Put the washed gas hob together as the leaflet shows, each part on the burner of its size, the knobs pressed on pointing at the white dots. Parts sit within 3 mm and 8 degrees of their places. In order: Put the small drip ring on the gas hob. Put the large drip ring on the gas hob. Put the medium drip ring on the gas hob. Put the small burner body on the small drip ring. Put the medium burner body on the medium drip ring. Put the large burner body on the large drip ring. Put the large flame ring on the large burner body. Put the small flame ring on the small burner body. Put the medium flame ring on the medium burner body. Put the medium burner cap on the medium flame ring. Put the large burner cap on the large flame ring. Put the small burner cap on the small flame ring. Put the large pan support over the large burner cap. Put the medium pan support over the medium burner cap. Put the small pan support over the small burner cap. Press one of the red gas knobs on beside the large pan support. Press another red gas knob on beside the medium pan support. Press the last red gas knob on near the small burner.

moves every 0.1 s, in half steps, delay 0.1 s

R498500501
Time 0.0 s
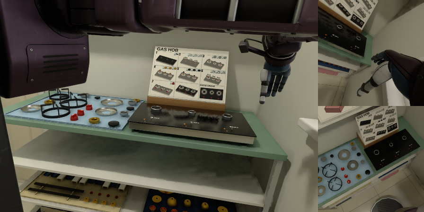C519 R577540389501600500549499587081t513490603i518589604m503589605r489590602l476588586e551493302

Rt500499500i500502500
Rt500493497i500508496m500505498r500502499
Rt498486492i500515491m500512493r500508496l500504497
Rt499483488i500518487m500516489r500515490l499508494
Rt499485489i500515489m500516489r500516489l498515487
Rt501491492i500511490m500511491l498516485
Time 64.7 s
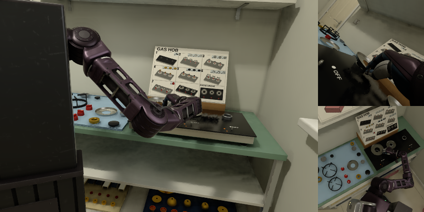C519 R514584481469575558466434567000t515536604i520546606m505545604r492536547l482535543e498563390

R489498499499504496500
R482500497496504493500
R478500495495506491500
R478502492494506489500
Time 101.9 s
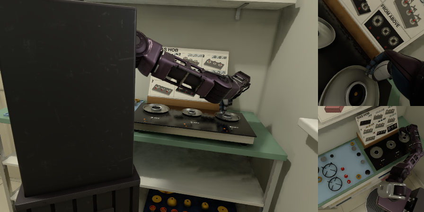C519 R589591494501600495491505599003t513534603i520549605m505550605r491536547l482535543e553544422

Rt500489501i500502500r500498506l500498505
Rt500490501r500500503l500499503
Rr500500503
R499500498t500493501i500501500m500501500r500500502l500500501
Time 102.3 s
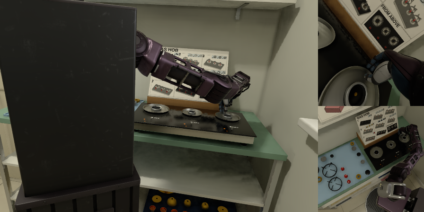C519 R589591495501600495491505599017t513524604i520554605m505554606r492534552l482533547e553544422

R499496498l500500501
R499492498t499496501r500500502
R496484498t499500501l501500501
R496476498503500500500t500505500r500500501l501500502
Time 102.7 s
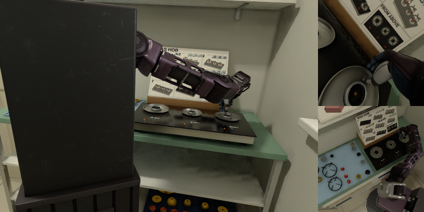C519 R589590494501600495491505599024t513518605i520555605m505555606r492534554l482533548e553544422

R496470495508500501500
R496470495508500501500t500505499e503496482
R496478495506500501500
R496490498503500500500
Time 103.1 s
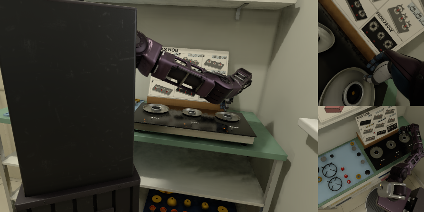C519 R589585494500600499491501600019t513523605i520555605m505555606r492534555l482533550e553543419

hold
hold
hold
R486488499
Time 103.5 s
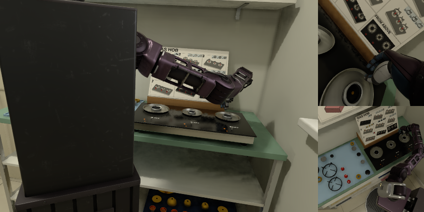C519 R588584494500600500491500600018t512524604i520555605m505555606r492534555l482533550e554543418

R473476499500498500500
R453468500502494499500
R434466502502490499500t500496500i500503500m500503500
R413470501499486498500
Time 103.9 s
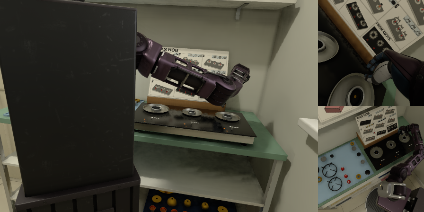C519 R583580494501600501488499599018t512524604i520555605m505555606r492534555l482533550e554543416

R397474504500484500500t500494500i500506500m500506500
R386480505500482500500
R380486508501480502500t500495500i500505500m500505500e496504485
R378492512500480500500t500495500i500505500m500505500
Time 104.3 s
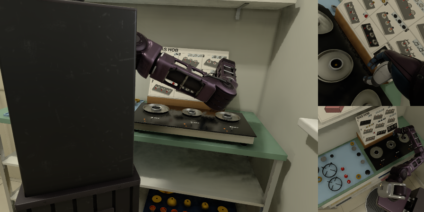C519 R564575494502600501478499598029t512518604i520561605m505561606r492534555l482533550e553546410

R378496515498480501500t500495500i500505500m500505500
R379500513498480501500t500494500i500505500m500505500
R378500512500478503500i500504500m500504500
R377502510501478502500t500494500i500506500m500506500
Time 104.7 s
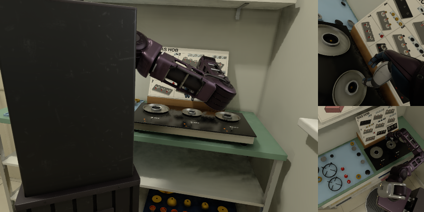C519 R541575496502600500466500594042t512512604i520566605m505567606r492534555l482533550e552546410

R375502511501478502500
R377504510501480502500t501493500i500506500m500506500
R377504510500480503500e506478549
R378504509498480501500i500503500
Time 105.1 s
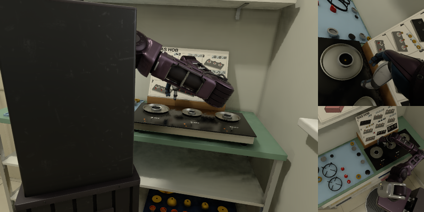C519 R518575498501600501453499588054t512506604i520573605m505573606r492534555l482533550e553545415

R375504509500480500500
R375504509501480502500
R377506507501480502500
R384506507501482502500
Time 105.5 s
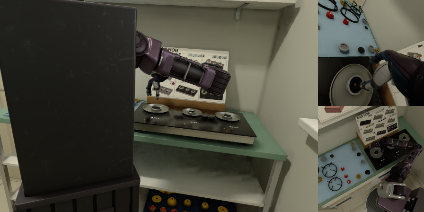C519 R495576499501600501442500581058t513504604i520575605m505574606r492534555l482533550e554539428

R394508506501484502500
R401514506500486500500e453326629
R403522504500484500500
R402538500498482501500
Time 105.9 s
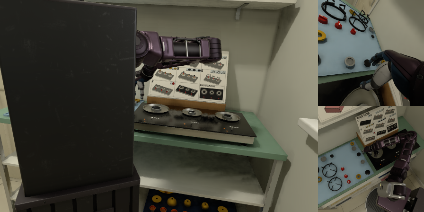C519 R476578500502600502434500575058t513503604i520575605m505574606r492534555l482533550e550515449

R418550500500486503500e423474589
R446558500500492503500e441504564
R470558498
R486550499501498502500e472516528
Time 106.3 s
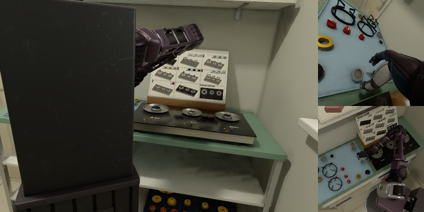C519 R462588500501600501428500570058t513503604i520575605m505574606r492534555l482533550e534504468

R493538498e475504523
R497522500
R499510498
hold
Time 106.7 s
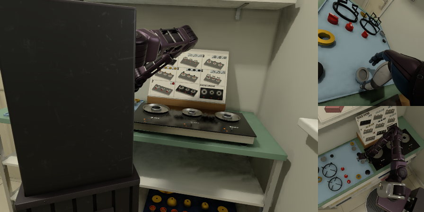C519 R461594500500600501428499569058t513503604i520575605m505574606r492534555l482533550e529506473

hold
hold
hold
Re494494502
R499506498e488492507
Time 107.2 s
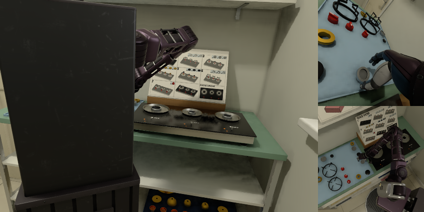C519 R461595500500600501428499569058t513503604i520575605m505574606r492534555l482533550e529506473

R499512496e483490511
R500520497e475490517
R500524497e466488522
R500524497e461486524
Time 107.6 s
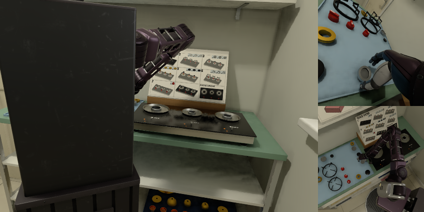C519 R462597499500600502428499569058t513503604i520575605m505574606r492534555l482533550e526505475

R499522496e459486523
R500516497e464488519
R500510497e470490514
R499504498
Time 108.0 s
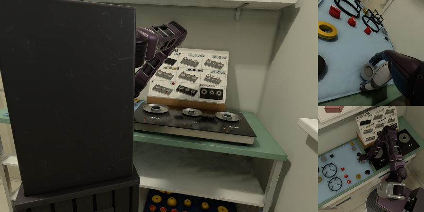C519 R462601499500600501428499569058t513503604i520575605m505574606r492534555l482533550e519502479

hold
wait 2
R497500497500498500500t500506500i500496500m500495500
hold
Rt500506500i500496500m500495500
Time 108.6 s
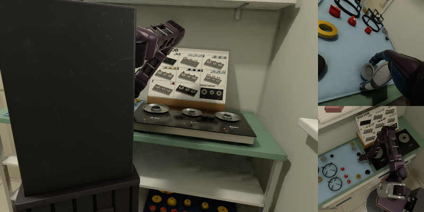C519 R462602499500600501428499569057t513504604i520574605m505574606r492534555l482533550e516501480

Rt500505500i500496500m500495500
Rt500505500i500495500m500494500
Ri500495500m500494500
Rt499504500i500495500m500494500
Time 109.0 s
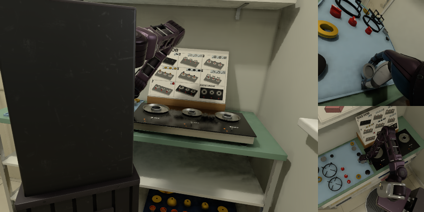C519 R462602499500600501427499569043t513511604i520568605m505567606r492534555l482533550e516501480

Rt499499500i500495500m500500499
Ri500495500
Rt500504500i500499500m500497499
Rt501512499i500497499m500493499r500500498l500500498
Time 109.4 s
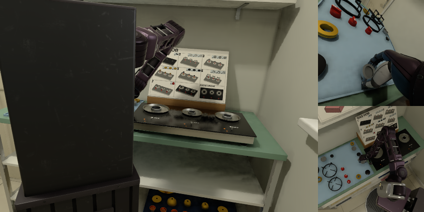C519 R462602499500600501427499569041t512511604i520564606m505565605r492534555l482533550e517501480

Rt502518497i499495498m500491498
Rt502515498i499495499m500493499r500500498
Ri499494499m500492498r500500498l501500498
Ri499493499r500500498
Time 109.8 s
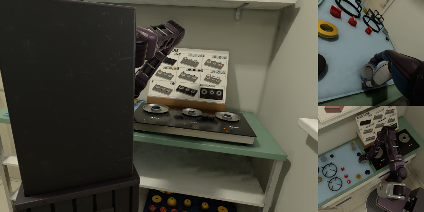C519 R462602499500600501427499569038t513513604i520564605m505563605r492534553l482533548e517501480

R500500497t500514498r500500498l501500498
Rr500500498l500500498
Rt500515497r500500498
Rm500491498r500500498l500500498
Rt500516497r500500498
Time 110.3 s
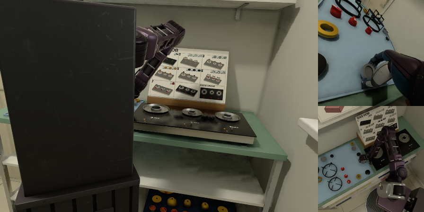C519 R462602499500600501427499569038t513513604i520564605m505563605r492534550l482533545e517501480

hold
R499498498
R499488498
R502476499r500501499l500501499e496474495
R503458497
R506444498500502500500
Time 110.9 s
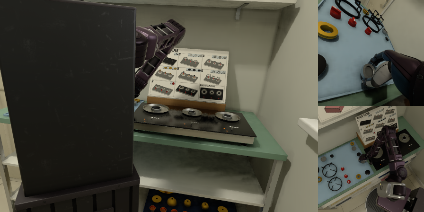C519 R462600499500600501427499569038t513513604i520564605m505563605r492534549l482533544e517499480

R516426495500504500500
R532418495500506500500
R559422493500510500500r500501499l500501500
R583438491499516498500
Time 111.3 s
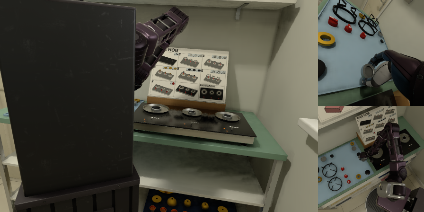C519 R465587499500600502429499570038t513513604i520564605m505563605r492535548l482534543e520487474

R600456493499520498500
R607474492499522498500
R610484493499524498500
R610490490499526498500
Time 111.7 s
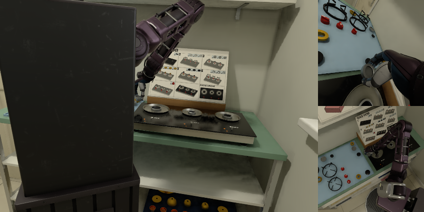C519 R483578498500600501437499578038t513513604i520564605m505563605r492536547l482535543e531479459

R611492487500526497500
R610496483500524497500
R611498481499524498500
R613500480499526498500
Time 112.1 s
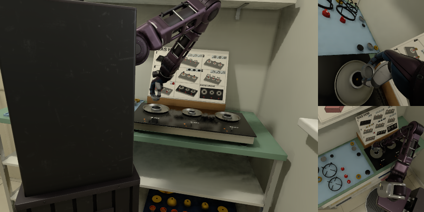C519 R504576496500600501451499587037t513513604i520564605m505563605r492536547l482535543e541478445

R612500479499526498500
R609502476499524498500
R602506476499522498500
R593510478499520498500
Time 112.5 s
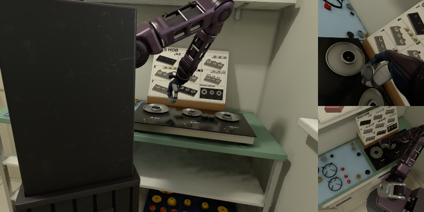C519 R525576492500600501466499594037t513513604i520564605m505563605r492536547l482535543e548480431

R579514482499516498500
R567516487499514498500
R551520490499510498500
R536522491500508497500
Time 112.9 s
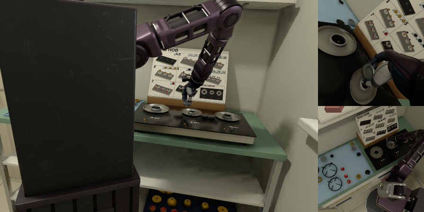C519 R541579489500600500477500597037t513513604i520564605m505563605r492536547l482535543e551484423

R522522492
R512520496
R504512499500502500500
hold
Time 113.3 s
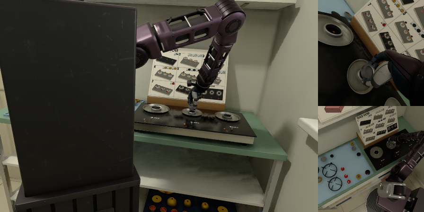C519 R547583487501600500480500598037t513513604i520564605m505563605r492536547l482535543e553488422

hold
R497500500499500498500
hold
hold
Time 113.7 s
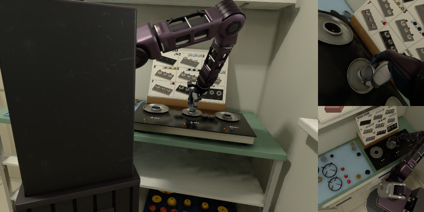C519 R547584487501600500481500598037t513513604i520564605m505563605r492536547l482535543e553489422

hold
R497498500
hold
R496496501
Rt499515498i500493500m500490497
hold
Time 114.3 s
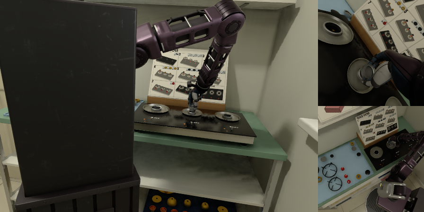C519 R547584487501600500481500598037t513513604i520564605m505563605r492536547l482535543e553488422

hold
hold
Rt501516497i499494499
R498500501502500499500
R498502501502500496500
